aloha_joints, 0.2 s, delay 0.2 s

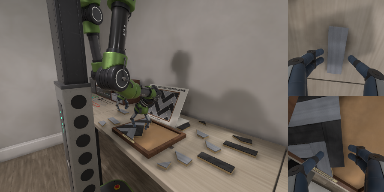R joints -18 -21 98 39 -98 62, 235 -89 857, -5 5 -100, 69 -72 -7, 59, tips 0 -38 145, 12 38 146, -12 37 147. L joints 22 1 76 -14 -113 -22, 361 360 840, 3 0 -100, -100 -3 -3, 59, tips 0 39 146, 12 -38 147, -12 -38 147. Torso joints 811. Base. Camera -252 -744 1235, 61 77 -21, 78 -62 -1
[0.392, 0.021, 1.327, -0.236, -1.973, -0.383, 0.47, 0.000, 0.039, 0.146, 0.012, -0.038, 0.147, -0.012, -0.038, 0.147, -0.311, -0.368, 1.709, 0.685, -1.705, 1.081, 0.47, 0.000, -0.038, 0.145, 0.012, 0.038, 0.146, -0.012, 0.037, 0.147, 0.811, 0.000, 0.000, 0.000]

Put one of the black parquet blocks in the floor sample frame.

[0.392, 0.021, 1.327, -0.236, -1.973, -0.383, 0.47, 0.000, 0.039, 0.146, 0.012, -0.038, 0.147, -0.012, -0.038, 0.147, -0.150, -0.429, 1.787, 0.623, -1.619, 1.155, 0.17, 0.000, -0.018, 0.145, 0.012, 0.018, 0.146, -0.012, 0.016, 0.146, 0.811, 0.000, 0.000, 0.000]
